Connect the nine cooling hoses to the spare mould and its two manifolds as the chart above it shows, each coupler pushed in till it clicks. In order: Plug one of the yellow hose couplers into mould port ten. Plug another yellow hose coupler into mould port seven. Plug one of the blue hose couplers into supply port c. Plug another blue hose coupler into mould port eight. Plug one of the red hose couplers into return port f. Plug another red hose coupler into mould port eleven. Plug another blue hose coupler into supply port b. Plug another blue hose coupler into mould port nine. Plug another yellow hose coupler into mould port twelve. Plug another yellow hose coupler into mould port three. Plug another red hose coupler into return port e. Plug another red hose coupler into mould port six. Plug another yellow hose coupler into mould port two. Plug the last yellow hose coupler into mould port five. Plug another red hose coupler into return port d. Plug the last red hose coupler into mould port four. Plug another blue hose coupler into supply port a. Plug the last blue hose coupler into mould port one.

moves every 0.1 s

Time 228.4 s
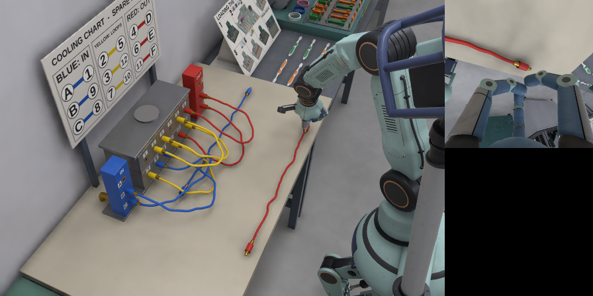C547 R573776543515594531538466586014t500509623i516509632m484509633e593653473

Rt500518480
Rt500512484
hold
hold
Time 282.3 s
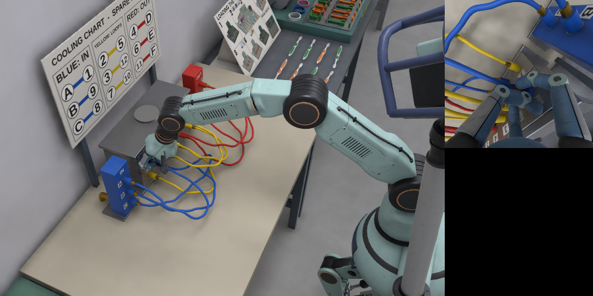C547 R445764482466593512412464531017t500528602i509498627m489495627e549681459

hold
hold
R504500499t500500498
R508500497
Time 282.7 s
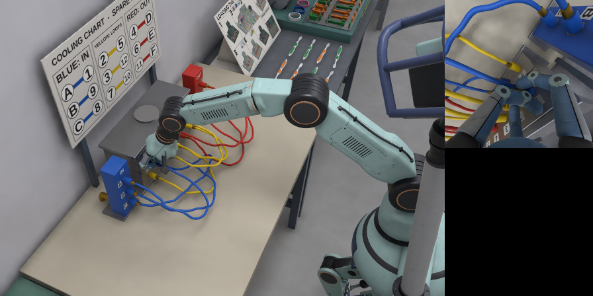C547 R446764482466593512412464531016t500528602i509501628m489497629e549680459

R507500498
hold
hold
hold
Rt500500501i512507504m489506502
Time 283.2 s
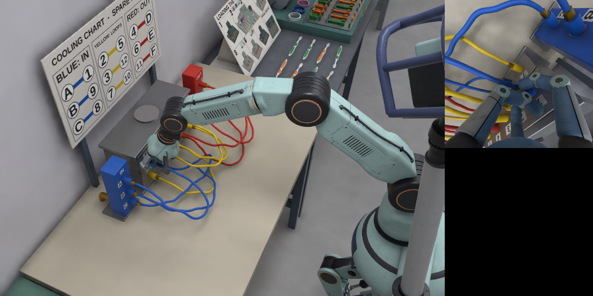C547 R447764482466593512412464531016t500528601i509503629m489500630e550679459

Rt500500502i516510510m485513510
Ri516511509m486515509
Ri509506507m494509507
R500501500t500500499i500500505m503501504
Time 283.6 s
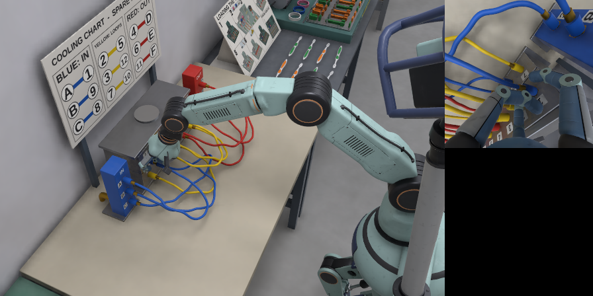C547 R448764481466593512412464532039t500528603i524514639m477514639e551679458

Rt500500498i497498504m509495503
Ri498498504m508493503
Ri499499503m505495503
Rt500500501i499500503m498500504
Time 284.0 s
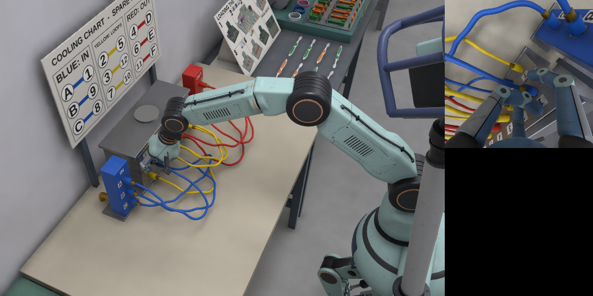C547 R448764481466593512412464532031t500528601i522512644m484508643e551679458

Rm496503503
hold
Rt500500501i499499501m498502501
R501497500t500489512i501500493m497502493
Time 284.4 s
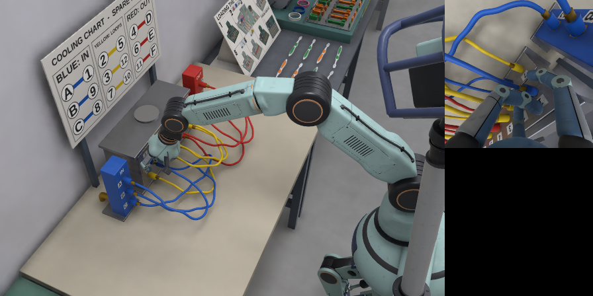C547 R448764481466593512412464532033t500528602i521512646m480511646e551679459

R506483498t500464529i514508496m485509496
R512468496t500436541i519511502m481512502
R520459494t500445531
R525457492t500460515
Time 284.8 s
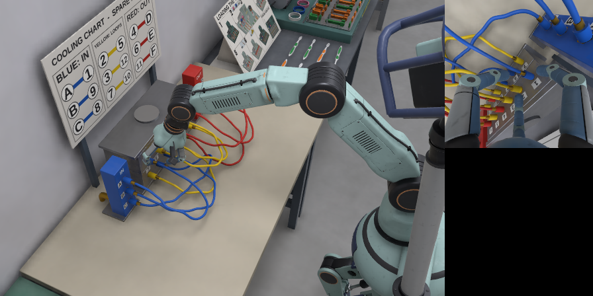C547 R454750479465593512413463532063t500468645i538521646m463522646e557671457

R527458492t500482503
R529459493
R531461493t500497500
R532463493
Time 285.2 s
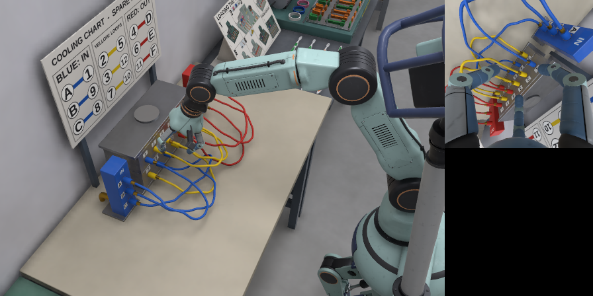C547 R466734477465593512413463532073t500456646i539522646m462522646e572659454

R530467493
R527472493
R522478494
R517484496
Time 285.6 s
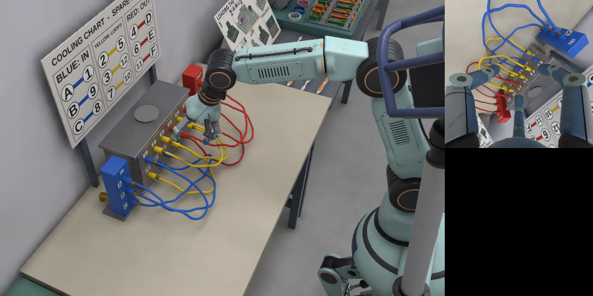C547 R479721474465593512413463532073t500455646i539522646m461522646e584651452

R509492498
hold
hold
hold
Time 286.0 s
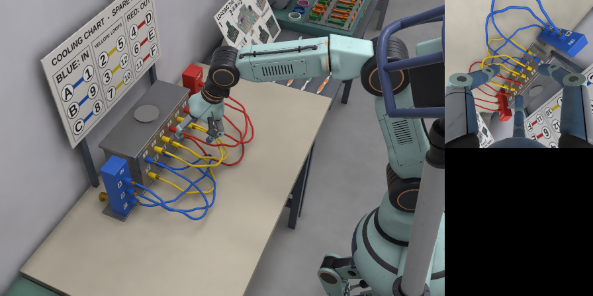C547 R480720474466593512412464532073t500455646i539522646m462522646e587650452

hold
hold
hold
hold
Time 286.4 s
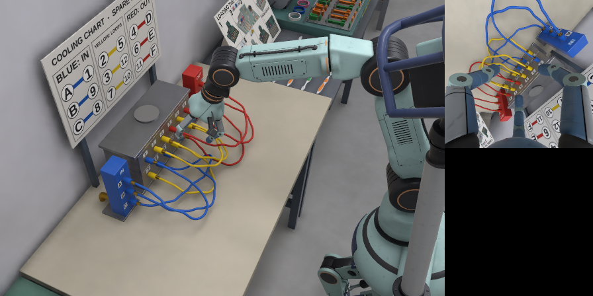C547 R480720474466593512412464532073t500455646i539522646m462522646e586650452

hold
hold
hold
hold
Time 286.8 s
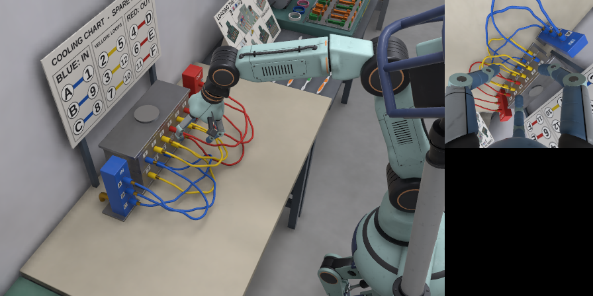C547 R480720474466593512412464532073t500455646i539522646m461522646e586650452

done
